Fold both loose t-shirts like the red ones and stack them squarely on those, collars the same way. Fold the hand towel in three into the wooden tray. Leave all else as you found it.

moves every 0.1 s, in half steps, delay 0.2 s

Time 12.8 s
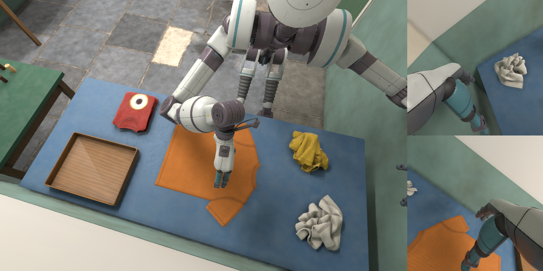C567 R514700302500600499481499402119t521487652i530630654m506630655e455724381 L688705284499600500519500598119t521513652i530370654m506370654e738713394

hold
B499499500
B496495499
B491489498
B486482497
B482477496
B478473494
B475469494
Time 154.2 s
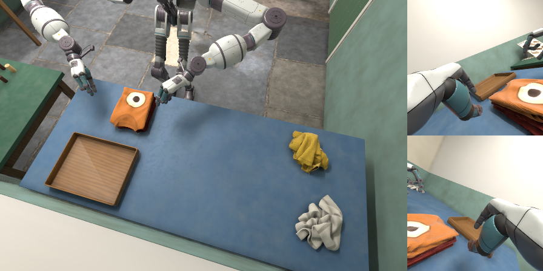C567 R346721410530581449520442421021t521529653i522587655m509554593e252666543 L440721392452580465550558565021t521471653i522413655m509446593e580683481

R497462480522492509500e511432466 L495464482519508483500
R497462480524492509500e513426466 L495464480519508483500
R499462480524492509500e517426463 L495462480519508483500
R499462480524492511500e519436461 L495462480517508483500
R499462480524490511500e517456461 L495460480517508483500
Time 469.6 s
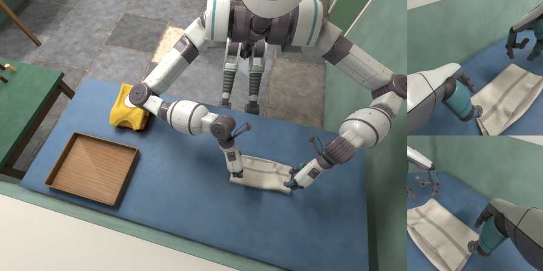C567 R535739312523597497506496400025t521527653i522590655m509555593e420715394 L592739300479597509552504585025t521474653i522410655m509445593e707696389

R517522537492506502500t500497500i499503500 L503522536492490504500t501503501i500497500
R519522537494508502500t500499500i500501500 L503520536492490504500t501501501i500499500e521494533
R517522535494508502500t500497500i499503499e508520504 L503520534494492502500t501503500i500497500
R517522535494506502500t500499500i500501499e508518504 L503520534494492502500t500500499i500499500
R513520530492506502500t500497500i500503500e508518506 L503520530494492502500t500503500i500497500
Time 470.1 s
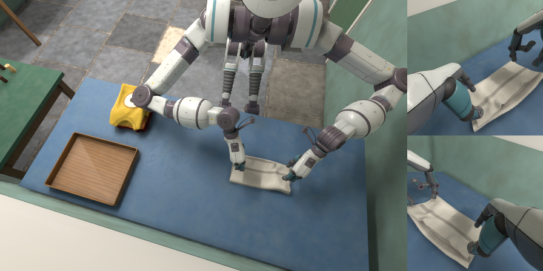C567 R539744321522597490500490401029t521524653i522592655m509555593e422721396 L593744308476597500545511589029t522476654i522408655m509445593e712696397

R513518528494506502500 L501516526494494502500
R507512516 L501510516
R504504504
hold
R500500500 L500500500500498500500
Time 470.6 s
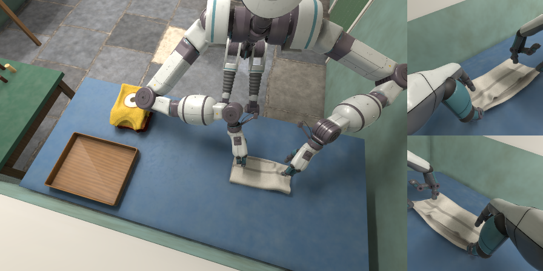C567 R541748326520597485496485401033t521522653i522595655m509555593e423725397 L593747314475597495541515590034t521479654i522405655m509445593e715696402

L500500500
L500500500500500500500
hold
hold
hold
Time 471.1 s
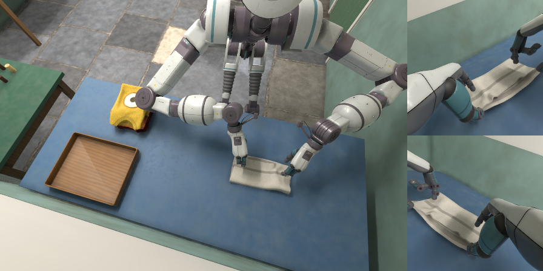C567 R541748326520597485496485401033t521522653i522595655m509555593e423725397 L593748313475597495541515590034t521479654i522405655m509445593e715696402

Re492476492
Re487452482
Re483442479
Re485442479 L500500500
Re489440480
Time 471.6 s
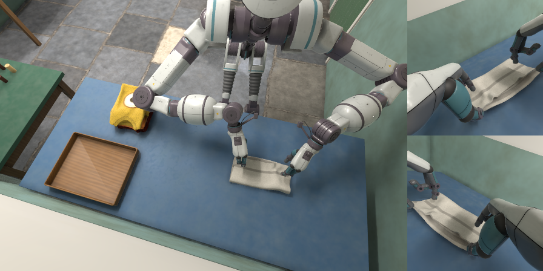C567 R542748326520597485496485401033t521522653i522595655m509555593e421717394 L593748313475597495541514590034t521479654i522405655m509445593e715696402

Re489440480
Re491442482
Re493442482
Re495440482
Re497440482
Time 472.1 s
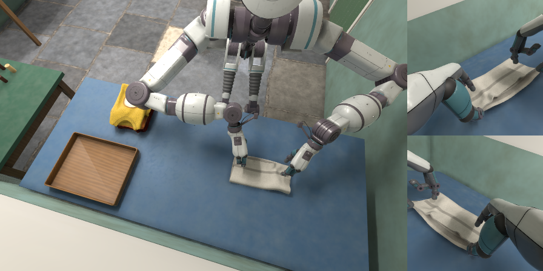C567 R541748326520597485496485401033t521522653i522595655m509555593e419703389 L593747313475597495541515590034t521479654i522405655m509445593e715696402

Re499444484
Re503440482
R500498498500500500500e503444484
Re502466490
hold
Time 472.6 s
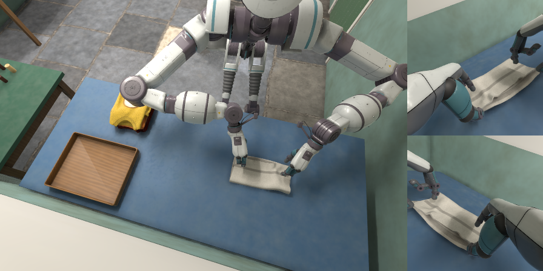C567 R541748326520597485496485401033t521522653i522595655m509555593e418688385 L593747313475597495541515590034t521479654i522405655m509445593e715696402

hold
hold
R500508502 L500508502
R500518502 L500516502
R500524502 L500522502
R500522500 L500522502
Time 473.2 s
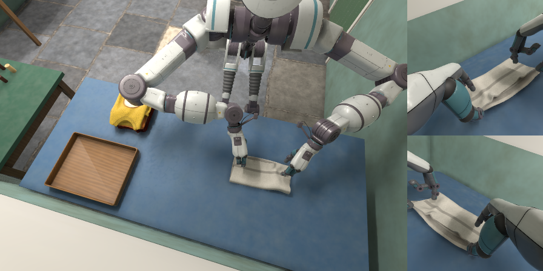C567 R541749327520597485496485401033t521522653i522595655m509555593e418688385 L593749314476597495541514590034t521479654i522405655m509445593e715697402

R500522502 L500522502
R500522502502500500500e504506498 L500522502502500500500
R502522502 L502522502
R502518500 L502520502
R500512500 L502512502
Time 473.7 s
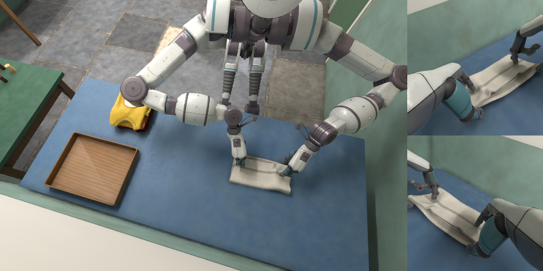C567 R541755327520597486496486401033t521522653i522595655m509555593e419691385 L593755314475597496541514590034t521479654i522405655m509445593e714699402

R500506500
R500506500
Lt500501500i500501500
Rt500502501i500498500 Lt500498500i500503500
Rt500503500i500497499 Lt500497499
R500506500498500500500t501508499i501492499m500500497 L498508498498500500500t500493499i500507499m500500498
R500506498496500500500t501516497i502484497m500499496 L498506496496500502500t501485498i501513498m500501496
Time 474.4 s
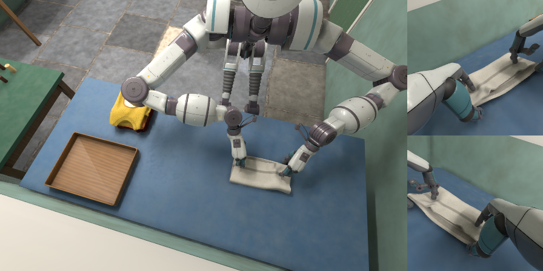C567 R542756327520597486496486401032t521522653i522594655m509555593e419691385 L593755314476597497541513590032t521478653i522406655m509445593e714699403

R500506496t502522496i503479496 L498506496t501485498i502514498
R500504494496500500500t502521495i503480495m500500496 L498504494496500502500t501479496i503520496m500500496
R500502494t501516496i502485496m500500496 L498502496t501481495i503519495m500500496
R500502496496500500500t500509498i501490498m500500496 L498502496496500502500t501486497i502514497m500500496
R500500496496500500500t499504500i500495500m500500496 L498502496t500496500i501505500m500500496
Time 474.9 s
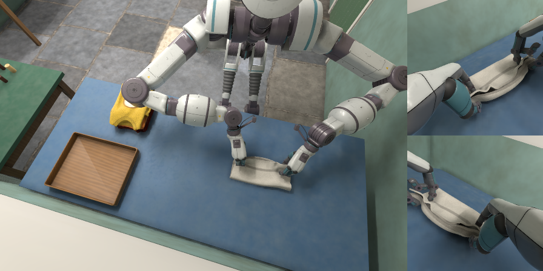C567 R542757326520597483496484401002t524543650i524576651m509554587e419693385 L593756313475597494541516590000t523456650i524425652m509446587e714700403

R498502496496500500500t499506499i501493499m500500496 L498502496496500502500t500500501i500501501m500500496
R498502494496500500500t499508499i501492499m500500496 L498502494496500502500t499498500i500502500m500500496
R498504492494500502500m500500497 L498502494496500502500t499496500i500503500m500500496
R500502492494500502500t500511498i502490498m500501497 L498502494496500502500t500495499i501505499m500499497
R500504494494500500500t500512497i502489497 L498502494494500502500t500494499i501506499
